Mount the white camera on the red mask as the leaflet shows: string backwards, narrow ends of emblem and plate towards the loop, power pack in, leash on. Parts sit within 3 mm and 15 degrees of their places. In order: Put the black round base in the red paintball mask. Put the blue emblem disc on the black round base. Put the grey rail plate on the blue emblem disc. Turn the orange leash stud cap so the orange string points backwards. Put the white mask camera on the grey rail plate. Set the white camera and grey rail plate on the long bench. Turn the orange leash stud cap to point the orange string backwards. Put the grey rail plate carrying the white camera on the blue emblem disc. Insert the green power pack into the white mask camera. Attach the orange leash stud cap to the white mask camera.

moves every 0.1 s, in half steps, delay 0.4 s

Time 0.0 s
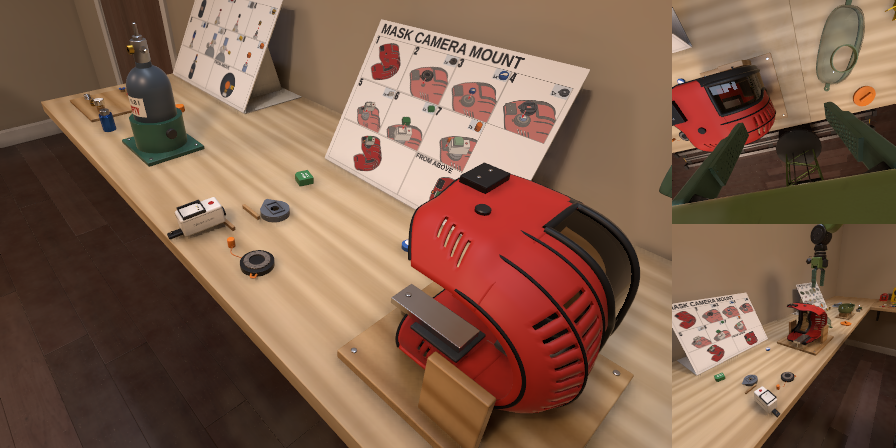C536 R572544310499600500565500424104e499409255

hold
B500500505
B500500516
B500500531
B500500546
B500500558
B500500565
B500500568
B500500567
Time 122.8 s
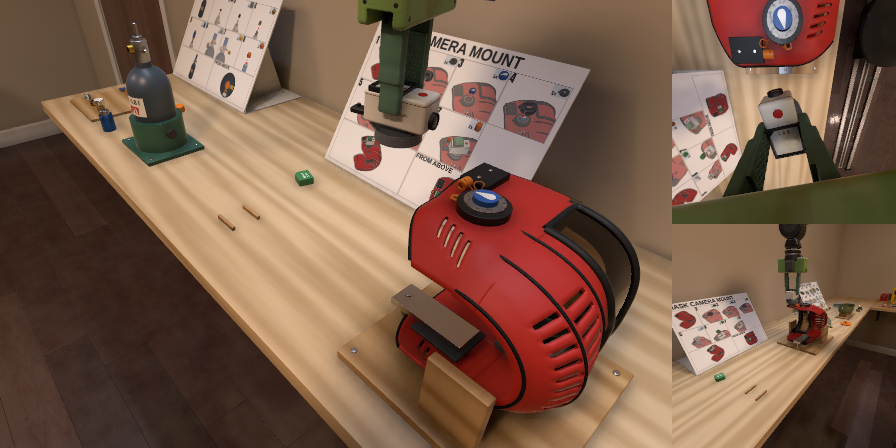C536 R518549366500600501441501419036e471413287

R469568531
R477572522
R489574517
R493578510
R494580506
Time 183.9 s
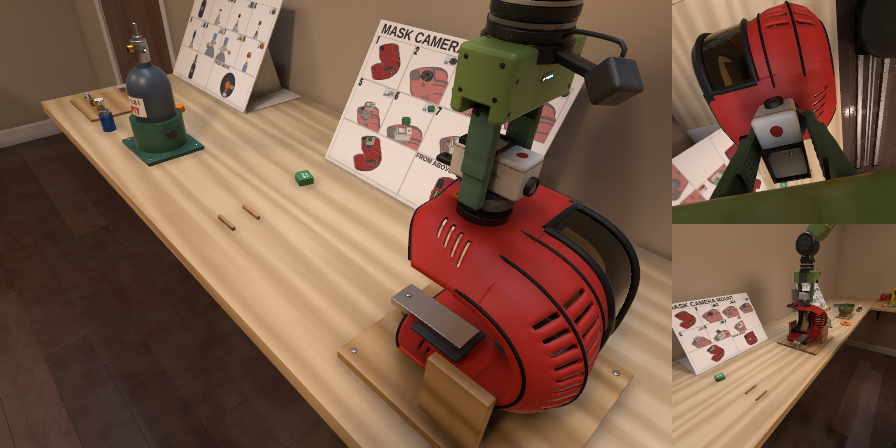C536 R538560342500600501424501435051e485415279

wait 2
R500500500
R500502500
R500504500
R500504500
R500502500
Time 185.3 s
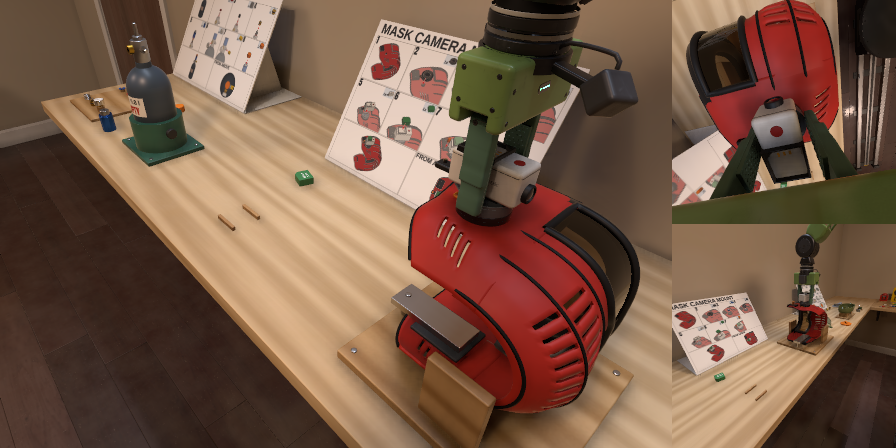C536 R538561342500600501424501435051e486415280

R500502500
hold
hold
R501500499
R501498499
hold
R500498500
hold
hold
R500496500
hold
R500494500
hold
hold
R500496500
R500498500
hold
hold
R500500500500502500515
R500500500500502500511
R500500500500500500500
hold
R500500500
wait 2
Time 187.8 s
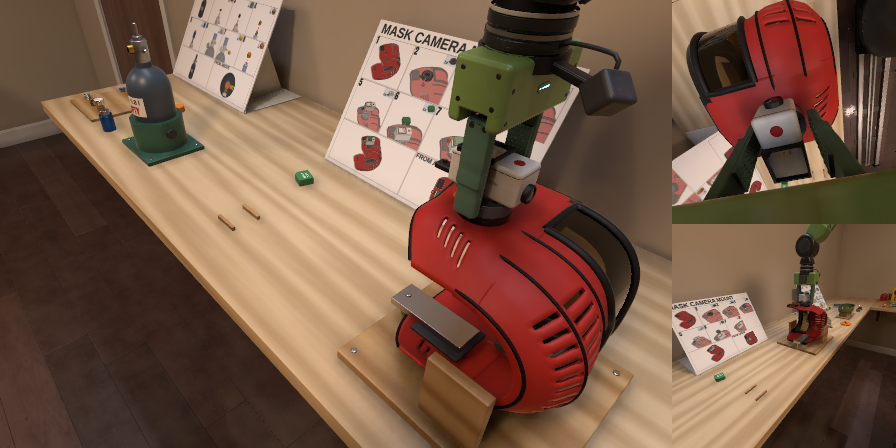C536 R538561342500600501424501436066e485415280

R501490501
R501480501
R500466500
R499456499
R500450497
R501450499
R499458501
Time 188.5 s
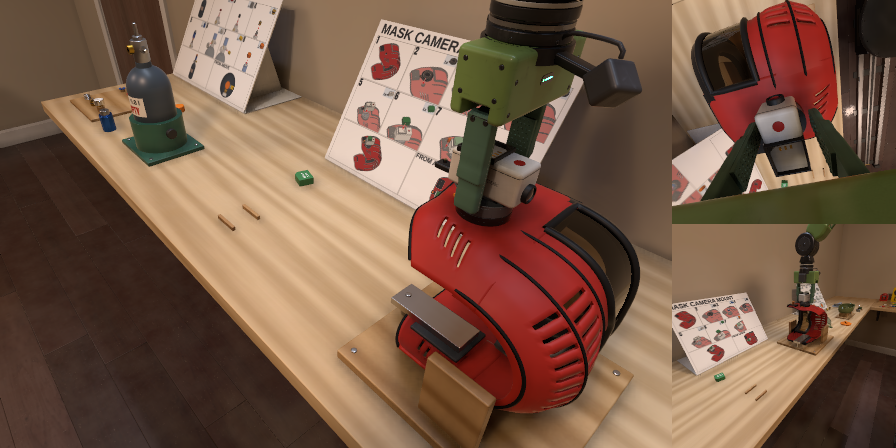C536 R538559342500600501424501435062e485414279

R496468504
R496482504
hold
hold
hold
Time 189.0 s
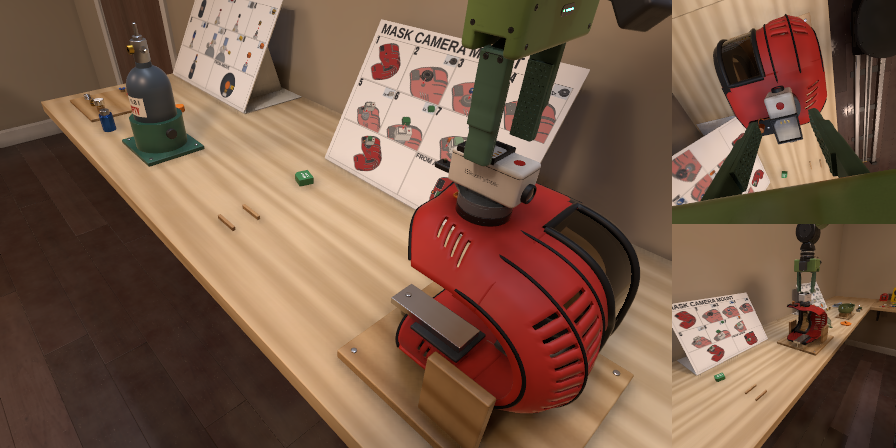C536 R538547342500600501424501435062e480409274

R494500511500494500480
R487502524500486500500
R481504535500476500500
R477506542500470500500
R473506549500468500500
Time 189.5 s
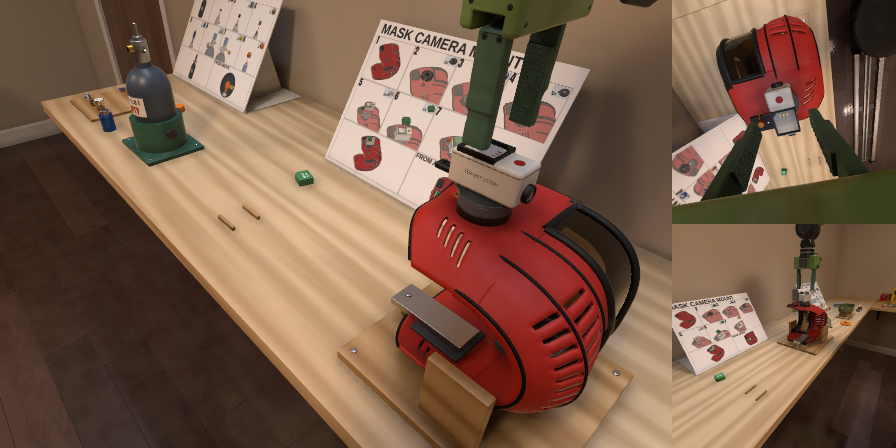C536 R538544343500600501424501435061e479409273

R471506551500466500500
R471506551500466500500
R471506553500466500500
R470504552500464500500
R471502551500464500500
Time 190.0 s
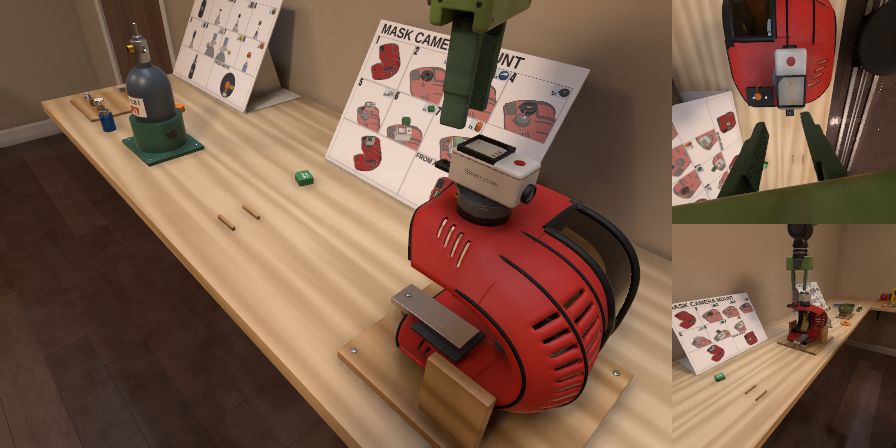C536 R532546354499600501443501418042e477411280

R471504551501466501500
R473506552501466501500
R473506552500466500500
R474506551501466499500
R475510549501464499500
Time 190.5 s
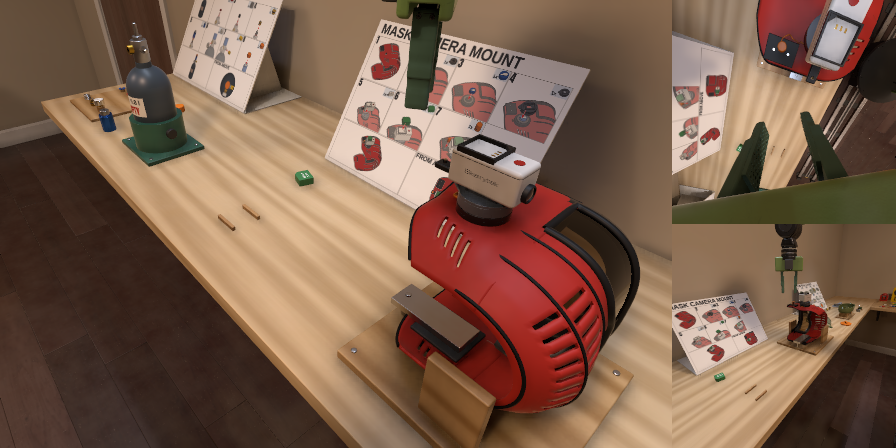C536 R523547369499600500474500403042e473415288

R474514548500464500500
R477522548500466500500
R480528545501466501500
R483532542501466501500
R481534541500466500500
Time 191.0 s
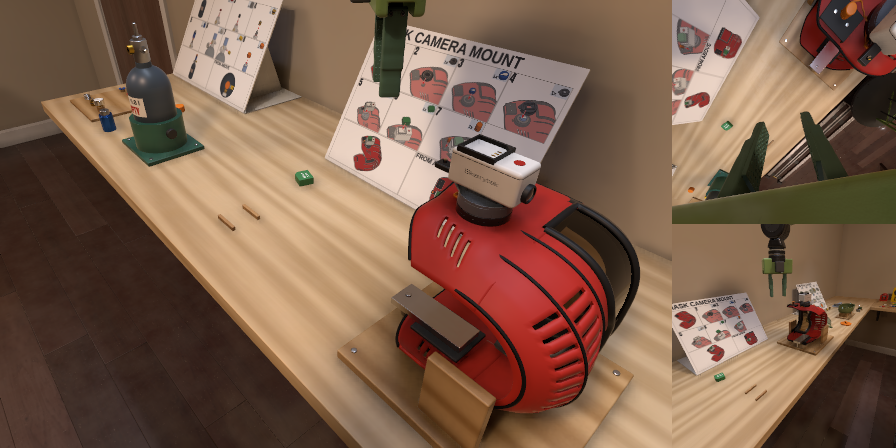C536 R516549383499600501508501400042e470420297

R480538542500464500500
R480538542500464500500
R481536541500466500500
R480536542500466500500
R478534544501466499500
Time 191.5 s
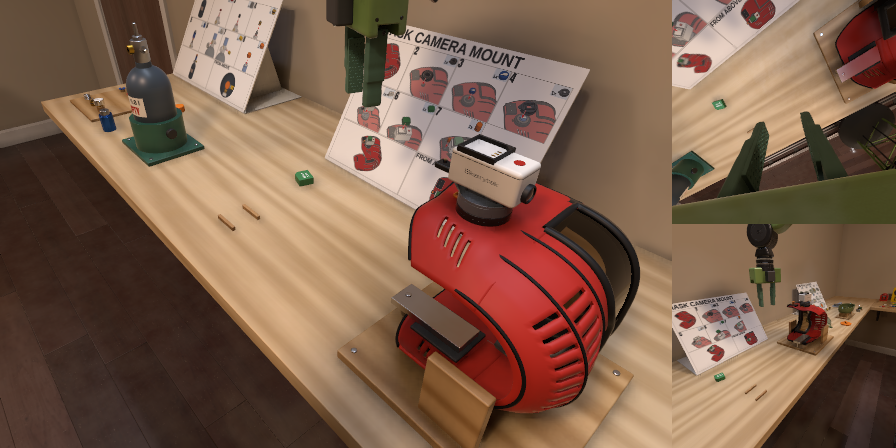C536 R509558396499600500544501410042e469429310

R480534545503466500500
R480534542501466501500
R481534544500466500500
R480536542500464500500
R480536542500464500500
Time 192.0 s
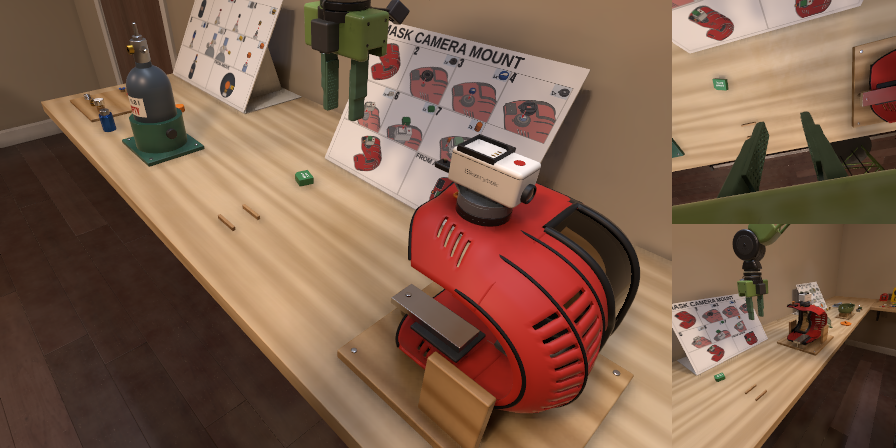C536 R504567407499600500569500427042e468437318

R480536542500466500500
R480534545501466499500
R481534544501466499500
R483536542501466501500
R483536542501464501500
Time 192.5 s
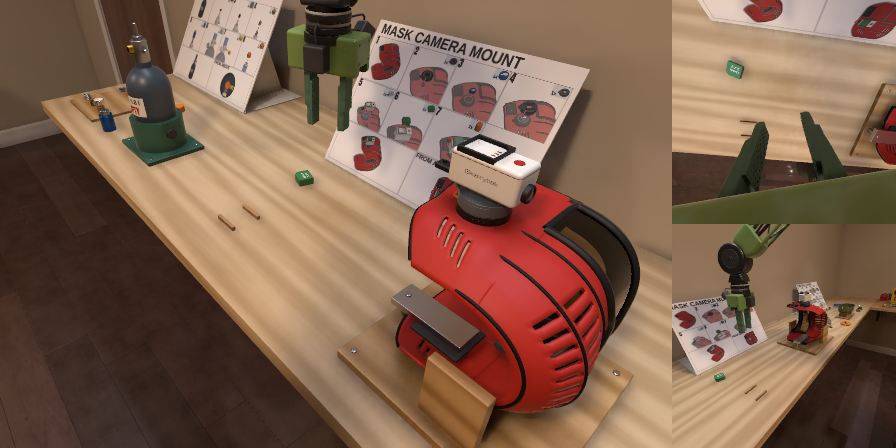C536 R499577419499600499589501455042e466448329

R481536544500464500500
R478534541500466500500
R481536541500466500500
R483538539501466499500
R483542539501466499500
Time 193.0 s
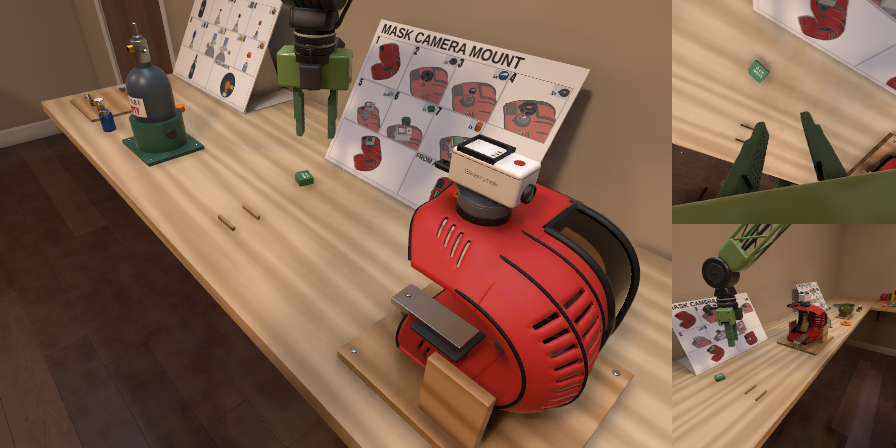C536 R493587431499600499599501487042e464459338

R486546534500466500500
R491552528501466501500
R494556520501472501500
R496556513500480500500
R498546510
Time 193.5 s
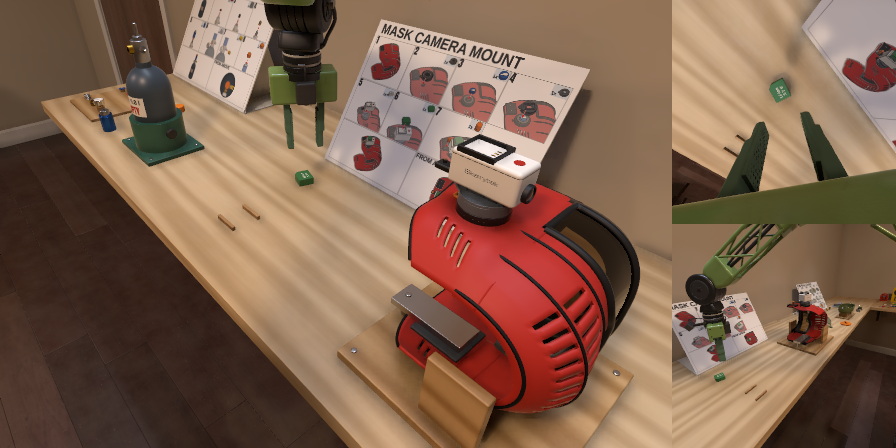C536 R488597442500600498598501520042e461472347

R500534506
R499516501
hold
hold
hold
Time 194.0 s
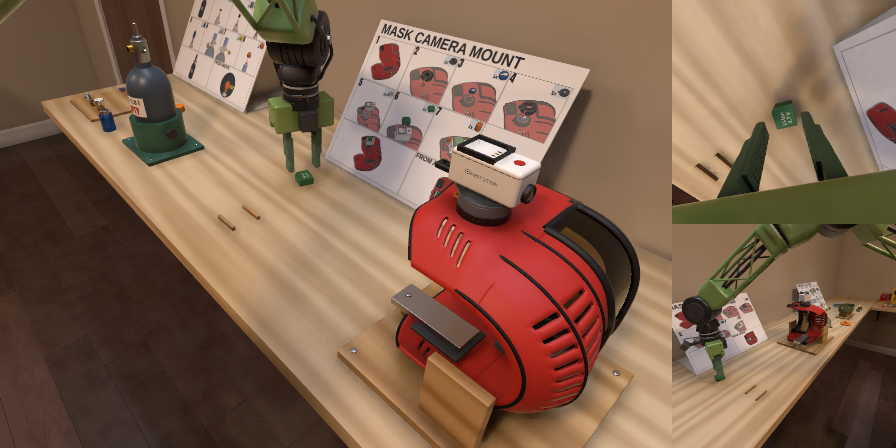C536 R487612446499600498592501539042e461485353

R501506501
R501512501
R500516500
R499514499
R499512499
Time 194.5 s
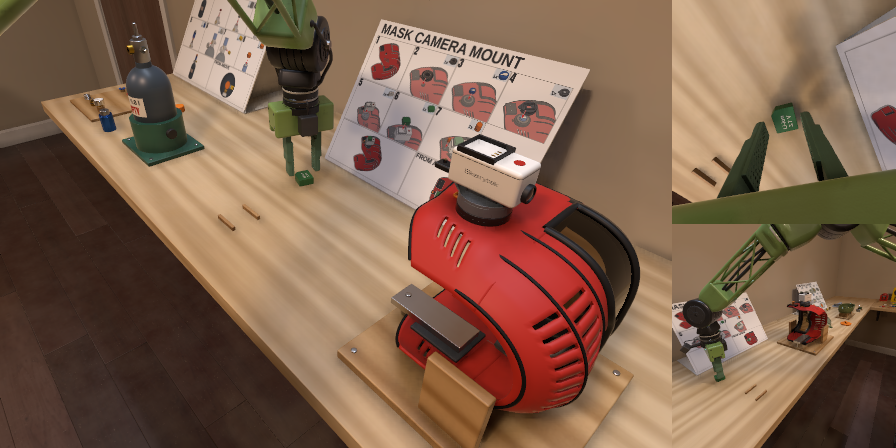C536 R486613446500600498592501538042e461486354

R500510500
R500506500
hold
hold
R500500500500500500460
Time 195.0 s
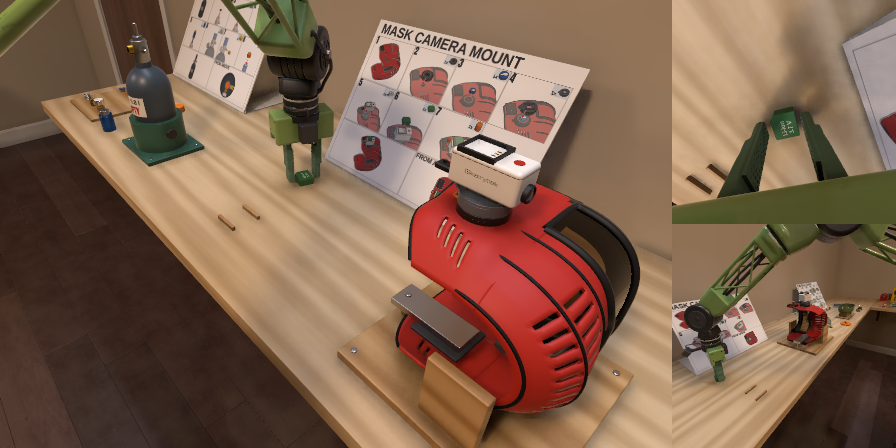C536 R486617446500600498592501538042e461488355

R500500500500500500460
R500500500500500500461
hold
hold
hold
R501486499500502500500
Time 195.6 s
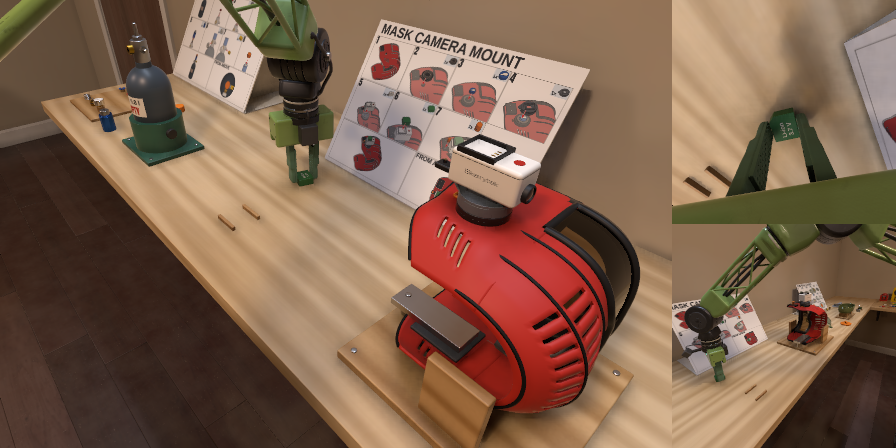C536 R486617446500600498592501538030e461489355

R501468496500504500500
R503450492500508500500
R506442489500512500500
R506436486500514500500
R506436480500514500500
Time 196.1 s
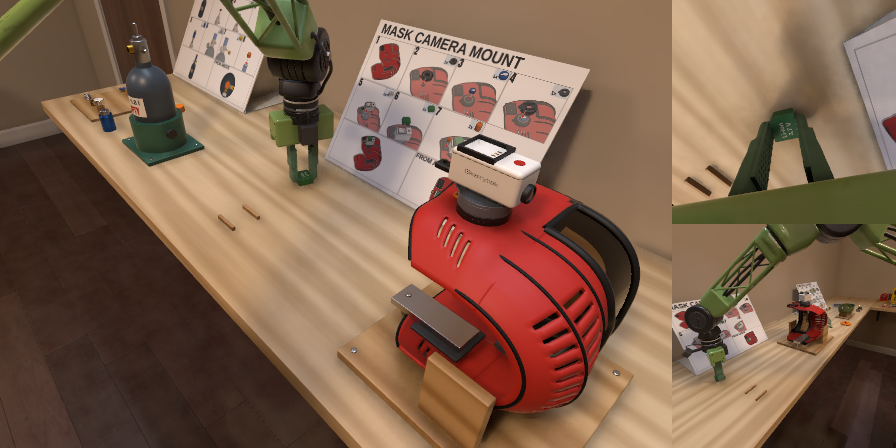C536 R486617446500600498593501538029e461488354

R510444473500522500500
R514450466500532500500
R516456462499534501500
R513460459499534501500
R515462458500536500500
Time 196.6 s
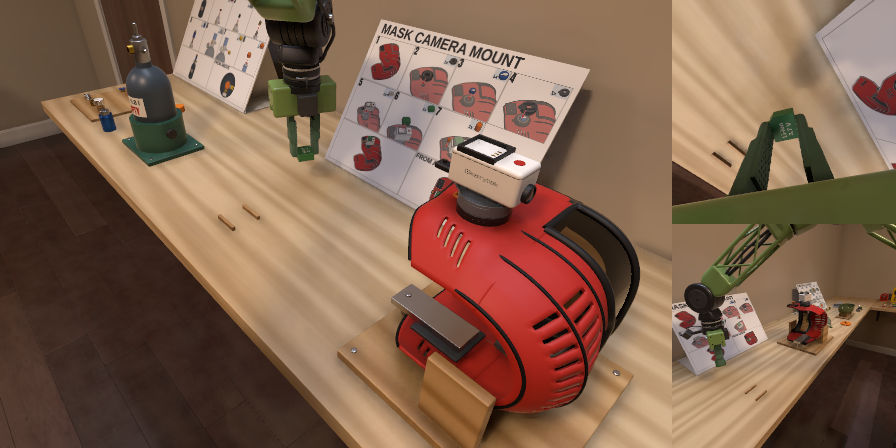C536 R488601443500600499596501527029e461476349

R516460456499536499500
R517462458499534499500
R516462459500534500500
R516460459499536501500
R516460459499536501500
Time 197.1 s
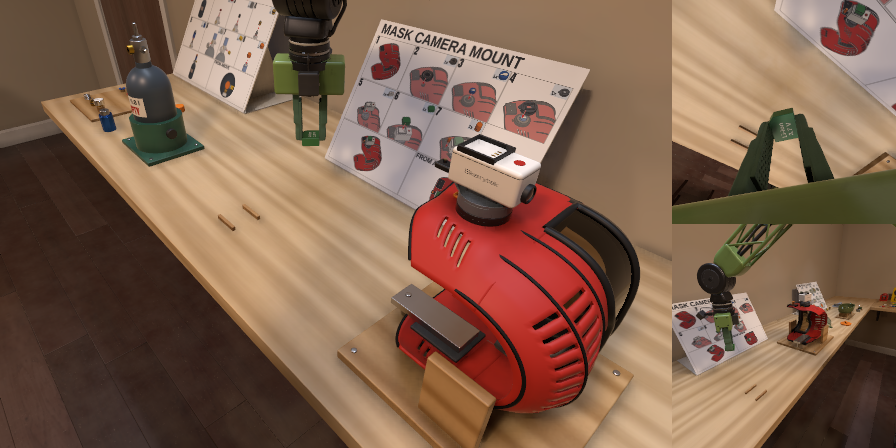C536 R492588432499600500600501495029e463461340

R519462459500534500500
R519460459500534500500
R519460459500534500500
R517462461500534500500
R517462458499536501500
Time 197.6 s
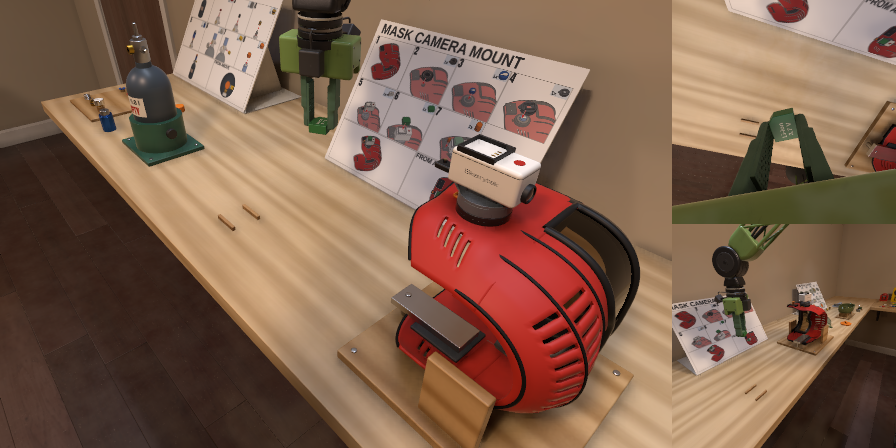C536 R497578421499600499592501462029e464449330

R519462456497536500500
R519460456499534499500
R515458455500534500500
R515460458500534500500
R516462459500534500500
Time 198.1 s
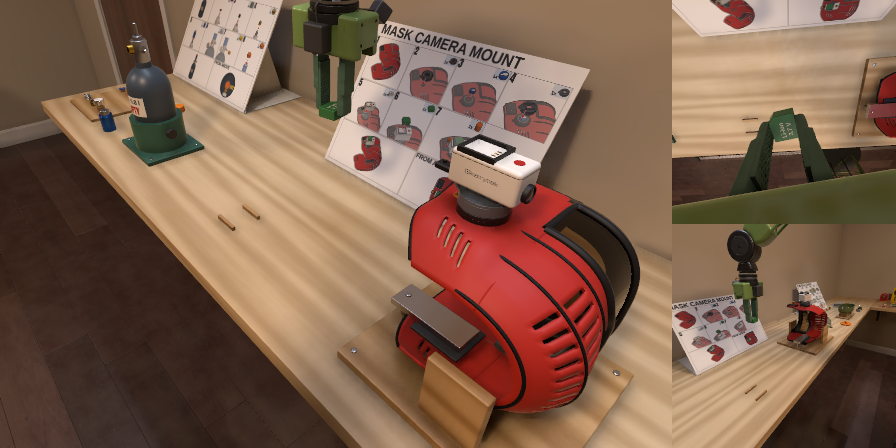C536 R503566408498600500572501430029e467436318

R517460461499536501500
R519462459499536501500
R519468459500534500500
R519474456500534500500
R522480454500534500500
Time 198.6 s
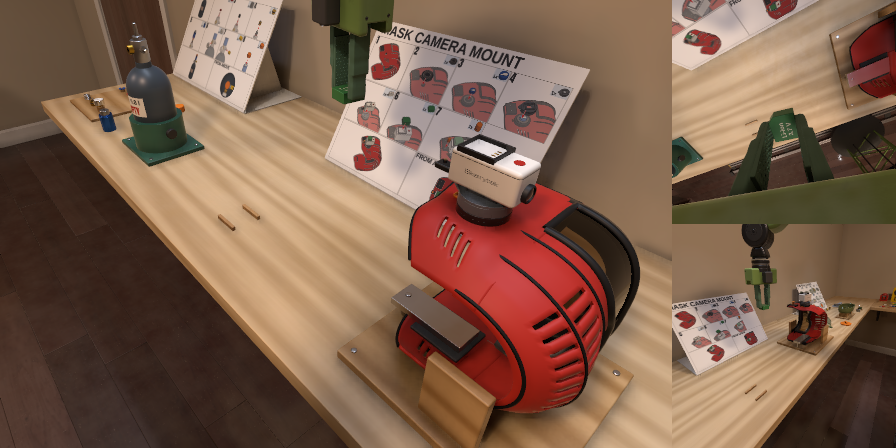C536 R507556397499600501548501412029e467428309

R523486452499534499500
R523488452499536499500
R523488452500536500500
R523490452500534500500
R524490454499534501500
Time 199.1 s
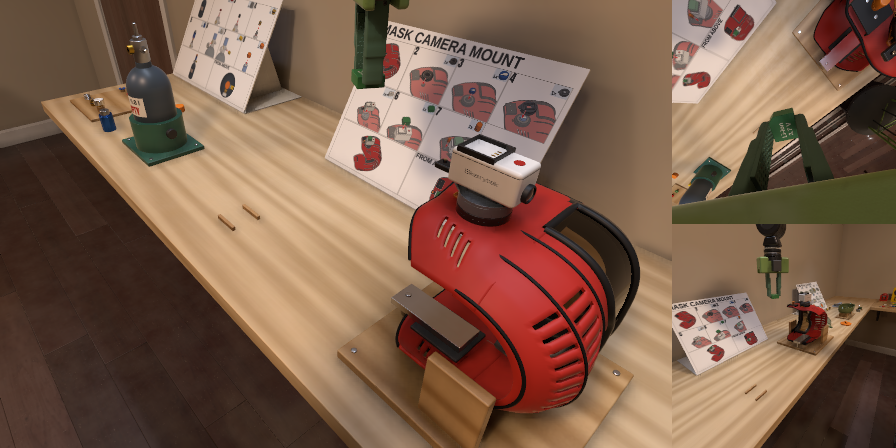C536 R512548385499600501516501401029e468420299

R526490455499534501500
R527492454500536500500
R526490452500536500500
R526488452499534499500
R527490454499534499500
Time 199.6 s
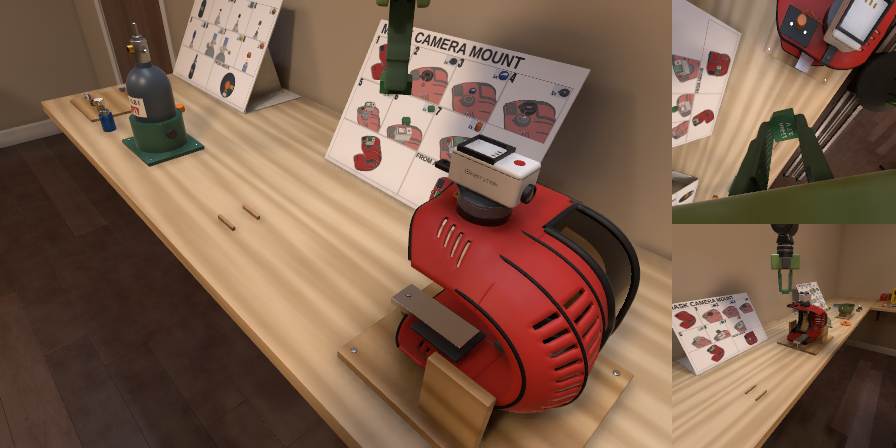C536 R519544372499600501482501402029e470415290

R529492455500534500500
R530496454500534500500
R529502452500534500500
R529512455500532500500
R527520462500528500500
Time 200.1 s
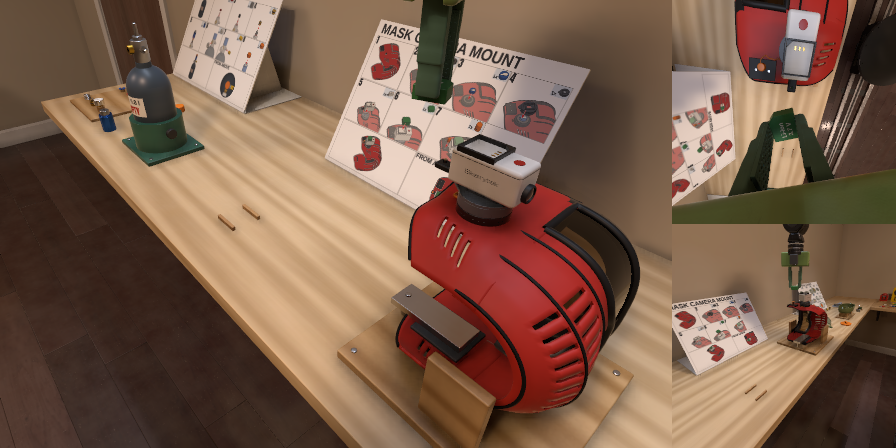C536 R527542357500600501447501415029e474410280

R520524475500518500500
R511522486
R504514493
hold
hold
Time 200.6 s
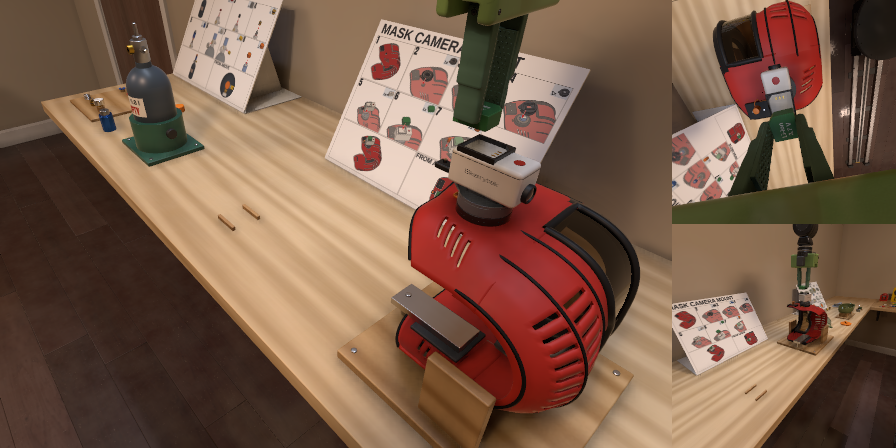C536 R535544345500600502425501434029e478409275

hold
R501500501
R501502501
R501504501
R500504503
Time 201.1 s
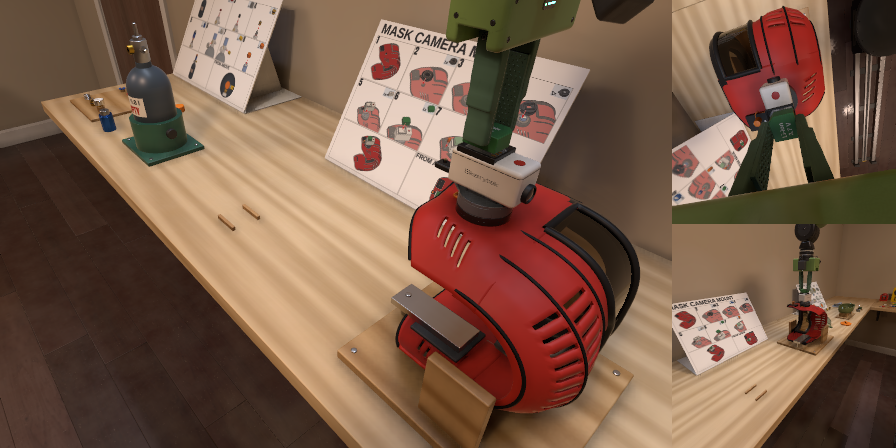C536 R536547344500600502424501435029e479410275

hold
R500500500
hold
hold
hold
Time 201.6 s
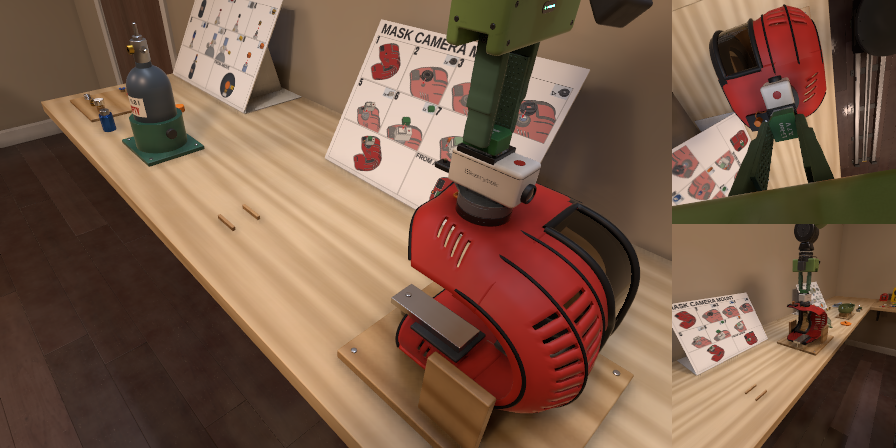C536 R536548345500600502424501435029e479410276

R501500499
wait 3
R500502500
R499502499
R499504499
hold
R500506500
R500506500
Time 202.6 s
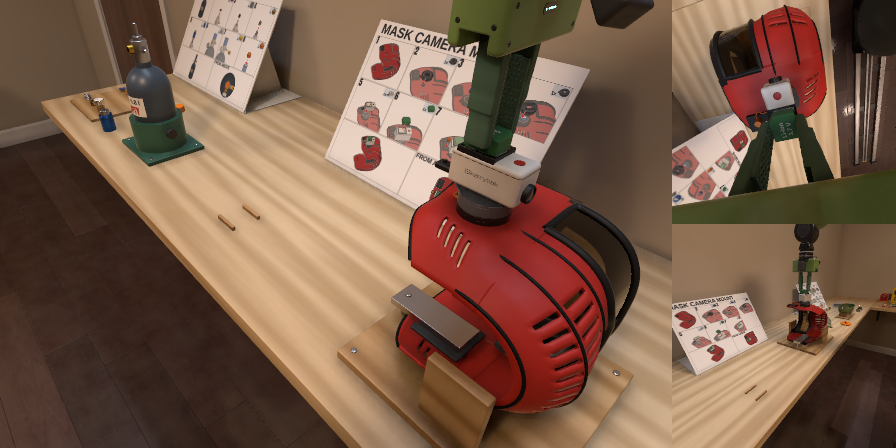C536 R536548344500600502424501435029e479410276

R500502500
hold
hold
R500502500
hold
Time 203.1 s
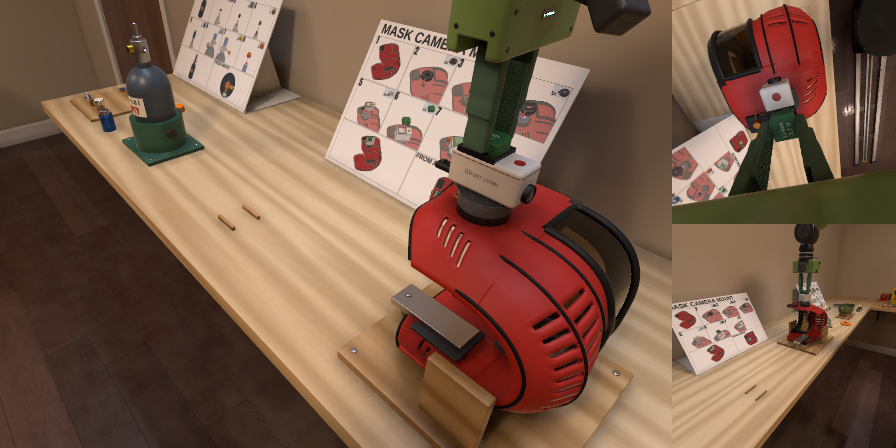C536 R536549344500600502424501435029e480410276

R499504499
R499506499
hold
R500508500
hold
R500510500
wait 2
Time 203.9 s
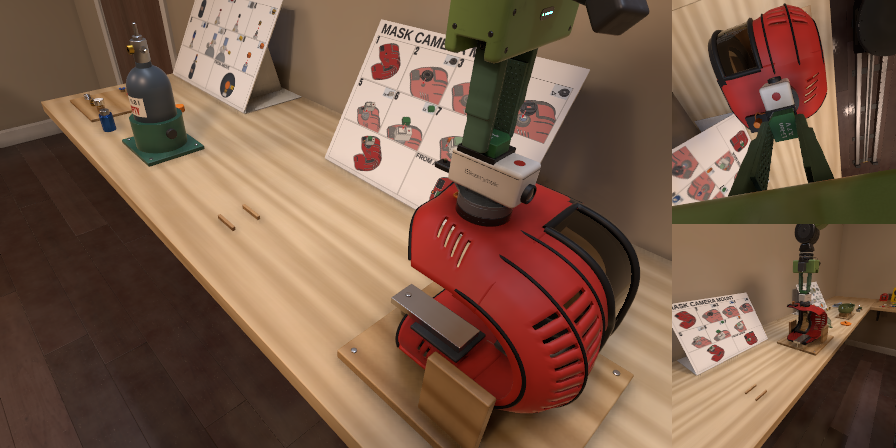C536 R536549344500600502424502435029e480410276

R500508500
R500506500
R500502500
hold
R500500500
hold
hold
hold
R500498500
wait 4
R500496500
hold
hold
R500498500
R499500499
hold
hold
R500502500499502501515
R500502500499502501507
hold
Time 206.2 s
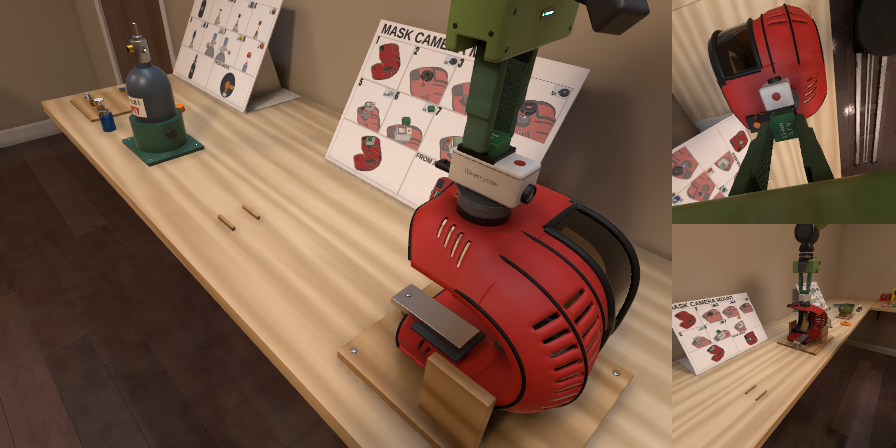C536 R536549344500600502424501435029e480410276

hold
hold
hold
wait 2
R500498500
R500492500
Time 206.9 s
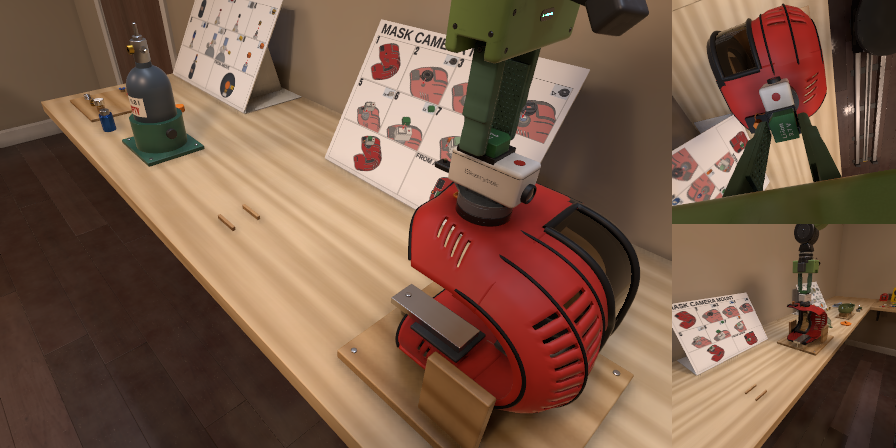C536 R536549344500600501423501436036e480410276

R500486500
R500480500
R499478499
R499486499
hold
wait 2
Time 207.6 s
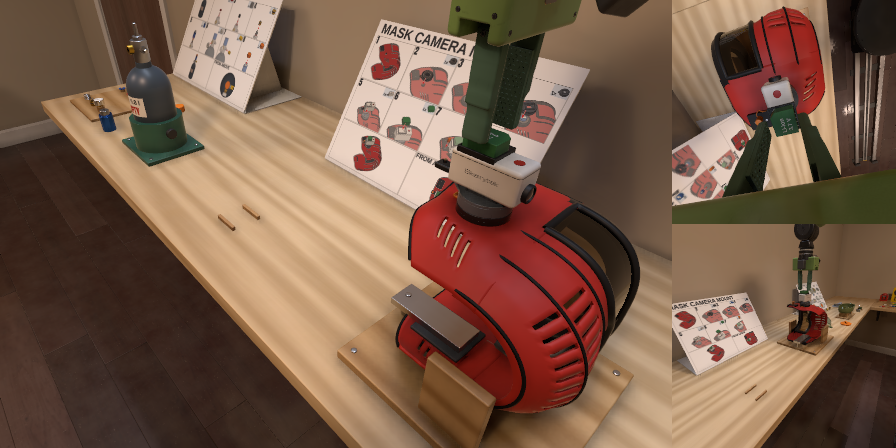C536 R536545344500600501423501436036e479409275

R506500509500498500486
R511500517
R517500528
R522500537
R525510537
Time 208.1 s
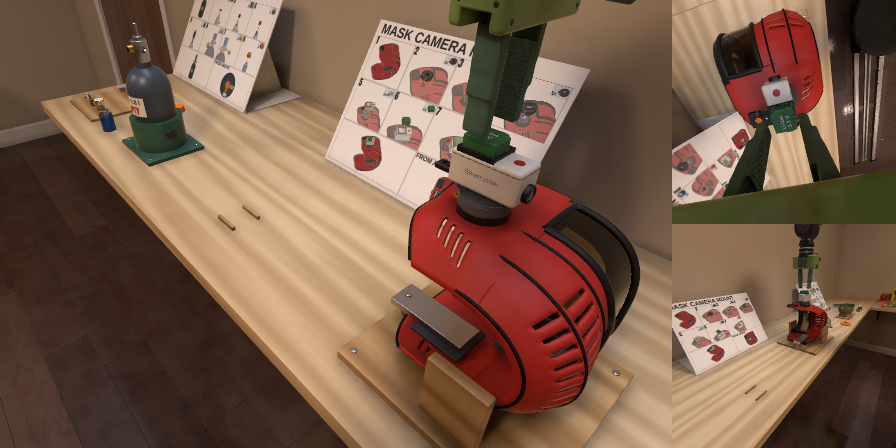C536 R536544344500600501424501436036e478409274

R522522531
R515532524
R510542516
R504546507
R500544500
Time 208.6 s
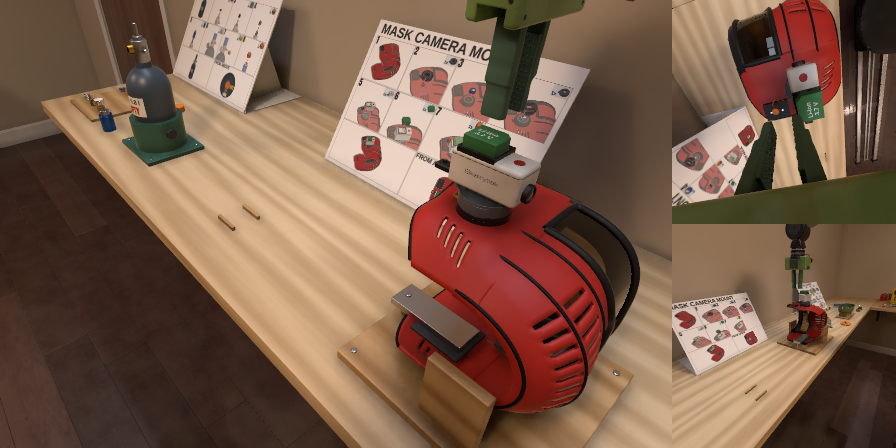C536 R542546353500600501424500435022e482413280

R500538500
R500528500
R500512500
hold
R500500500
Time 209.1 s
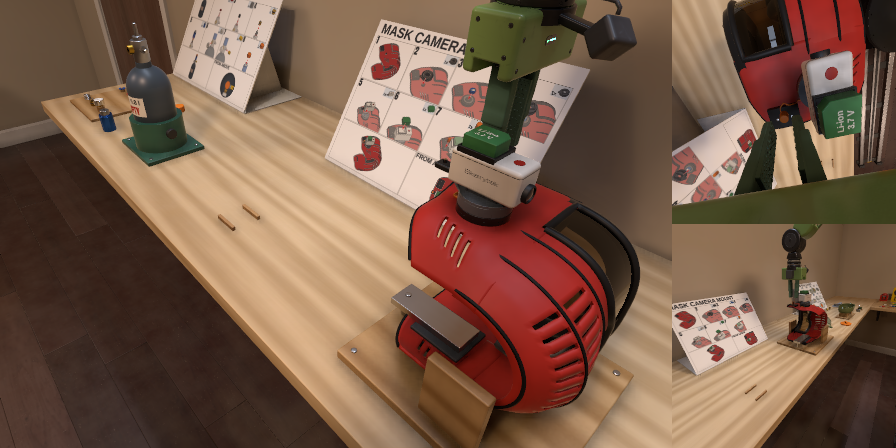C536 R544557356500600501424500435022e487420286

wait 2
R499504501
R499510501
R499514501
R499514501
R499510501
R500506500
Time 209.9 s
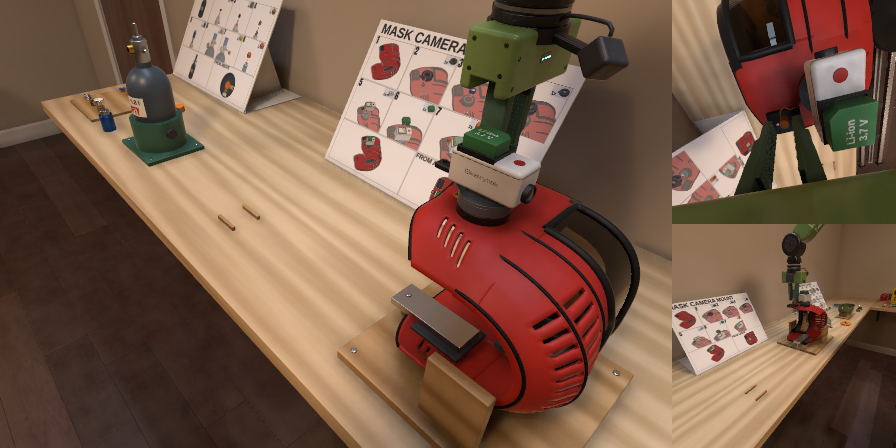C536 R544560356500600501424501435022e488421288

R500504500
hold
hold
R500498500
hold
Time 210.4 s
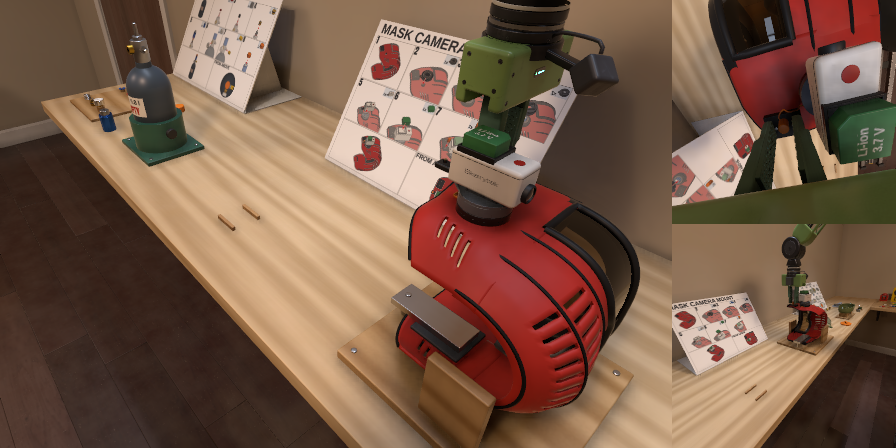C536 R543563356500600501424501435022e489423289

hold
R500500500500500500478
hold
hold
hold
hold
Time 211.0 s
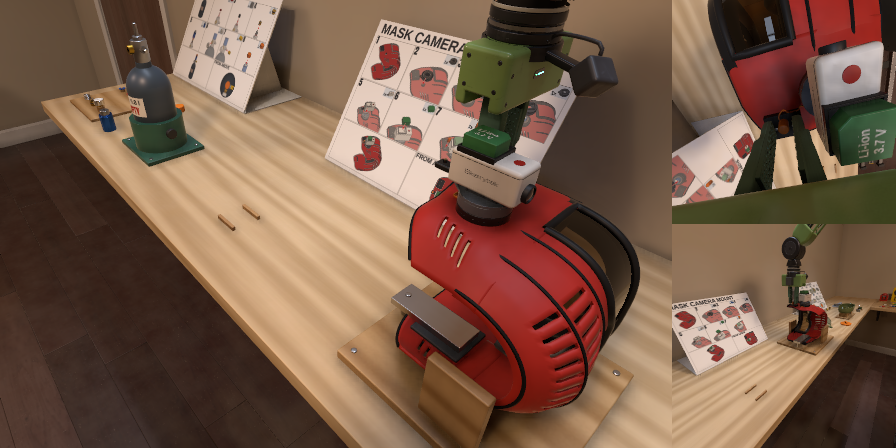C536 R543563356500600501424501435022e489423289

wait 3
R499494501
R497488503
R494484506
R493482507
R490480510
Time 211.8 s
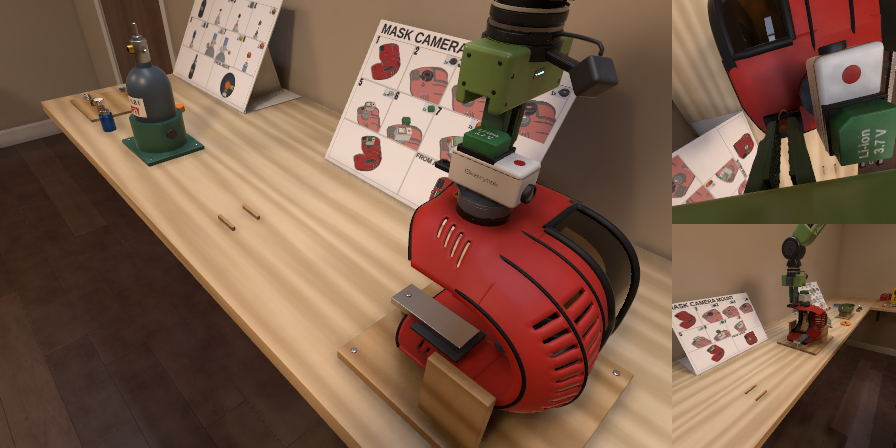C536 R543563356500600501424501435011e489423289

R486482511
R484484513
R484484510
R482486501
R479488493
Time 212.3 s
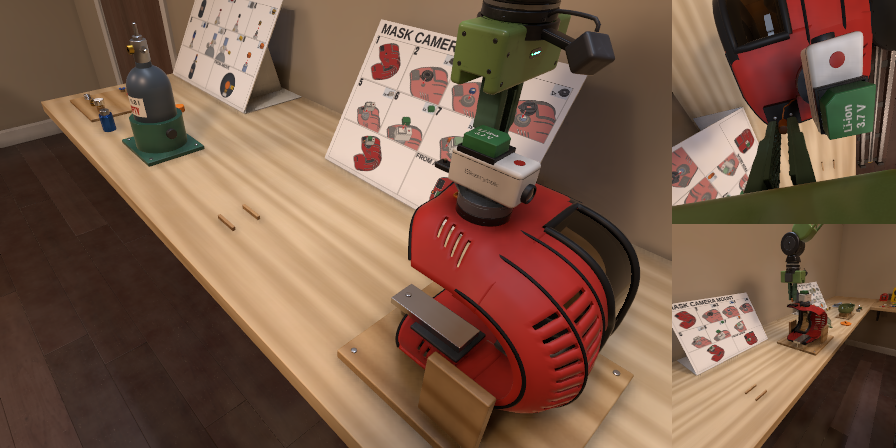C536 R541558358500600501424501435011e486420288

R478490486
R480494483
R480498483
R480500483
R482500484
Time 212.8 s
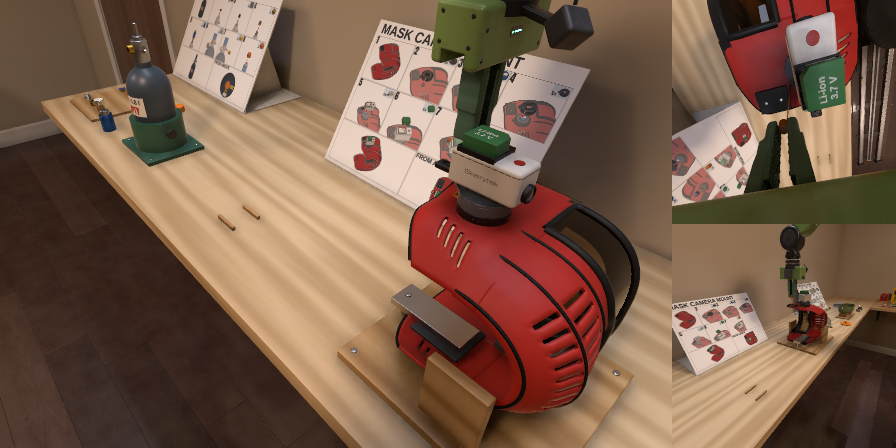C536 R536554358500600501424501435011e481417286

R485504484
R487506487
R492506491
hold
R500502500
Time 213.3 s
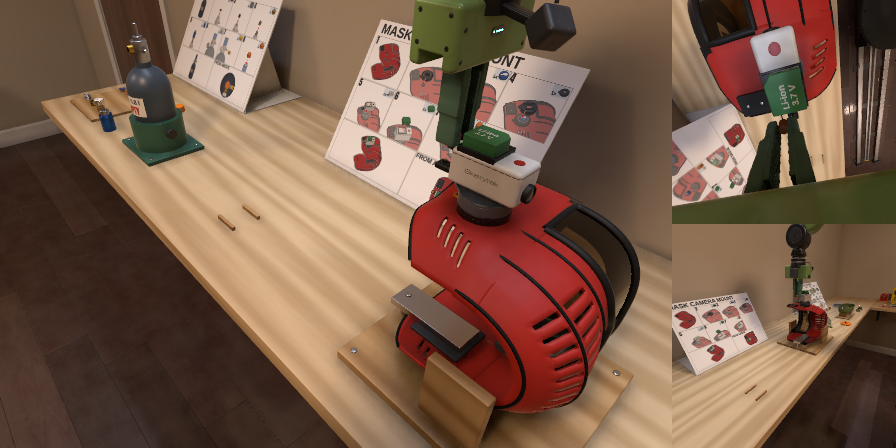C536 R531554354500600501424501435011e479415284

hold
hold
R501500499
R501502499
hold
R499504501
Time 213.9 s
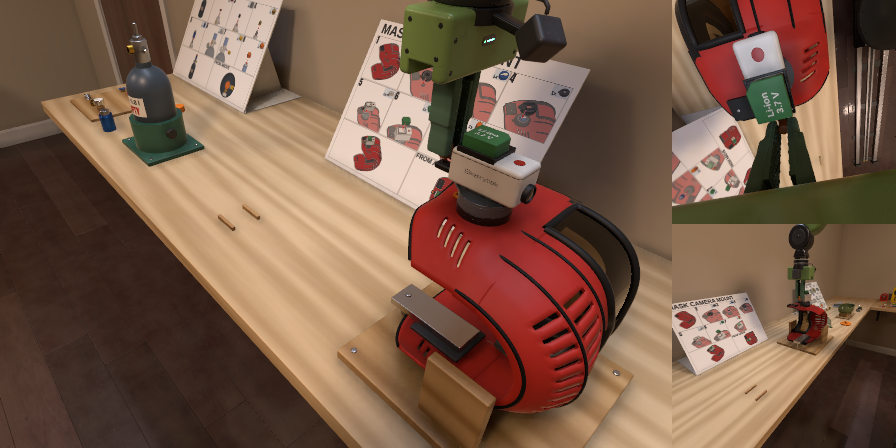C536 R529555352500600501424501435011e478414283

hold
hold
hold
hold
hold
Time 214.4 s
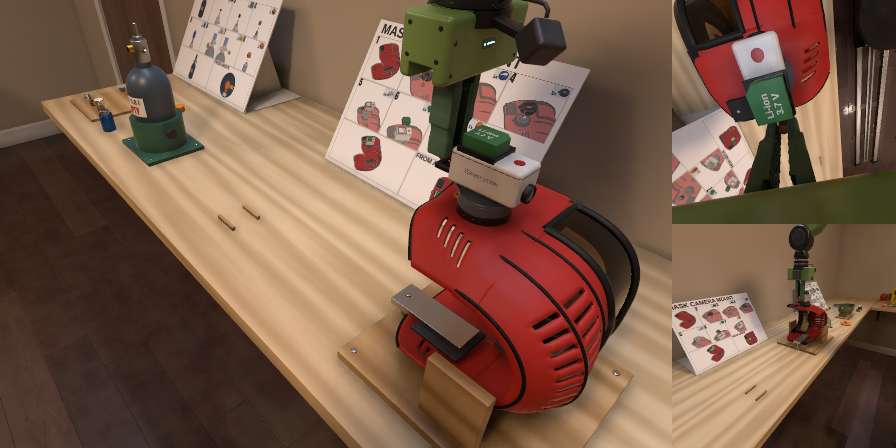C536 R529556352500600501424501435011e479414284

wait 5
R503500500
hold
R501500499
hold
hold
hold
R500502500
R500504500
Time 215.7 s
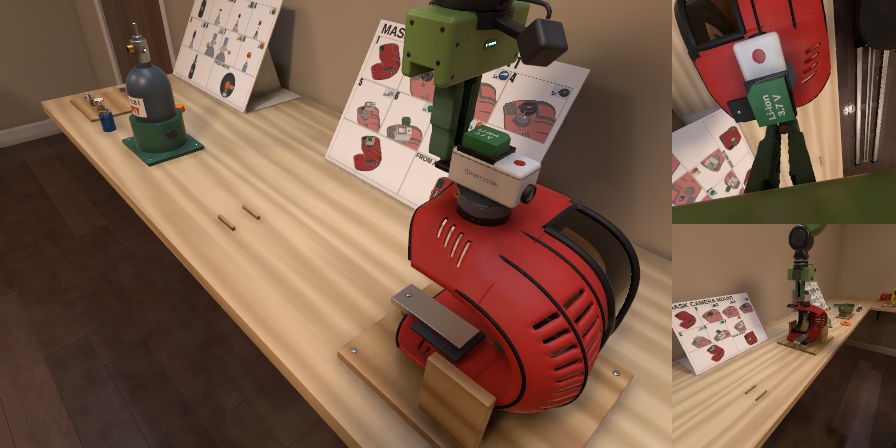C536 R530556352500600501424501435011e479414284

R500504500
R500504500
hold
R500504500
hold
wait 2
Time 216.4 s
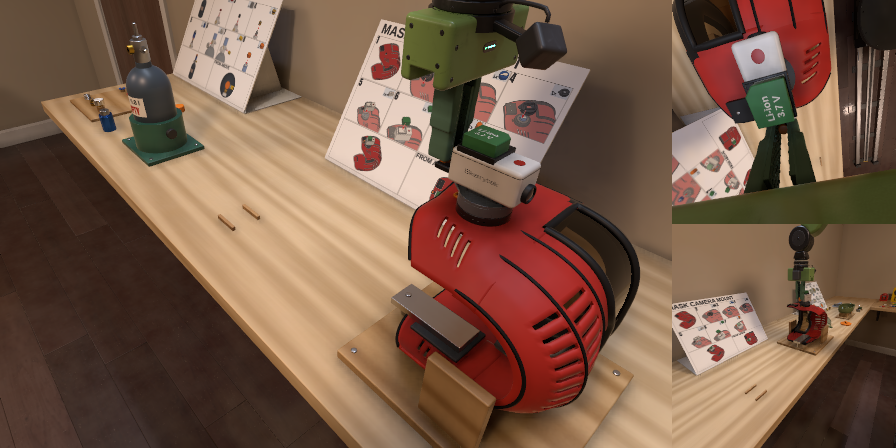C536 R530557352500600501424501435011e479415284

R500502500
hold
hold
R501504501
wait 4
R500502500
hold
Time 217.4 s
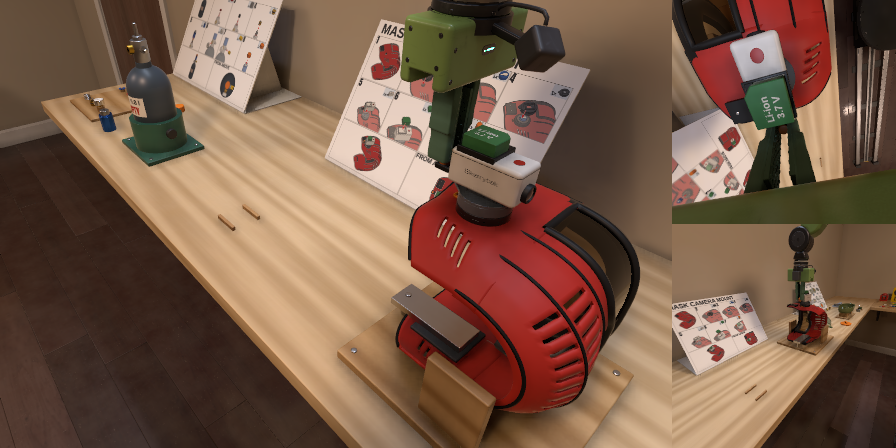C536 R529557352500600501424500435011e479415284

R503500500
hold
hold
hold
R501498499
hold
hold
hold
R501498499
hold
hold
hold
R500498500
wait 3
R500500500
hold
hold
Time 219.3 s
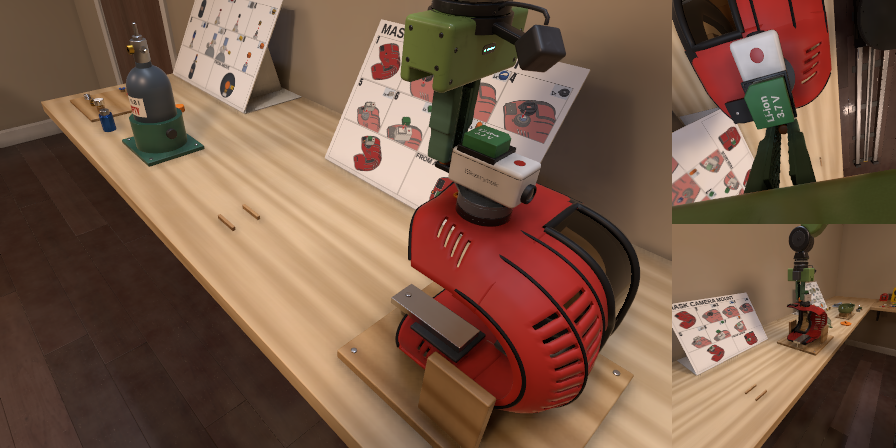C536 R529557352500600501424501435011e479415284

R500502500500500500515
hold
hold
hold
hold
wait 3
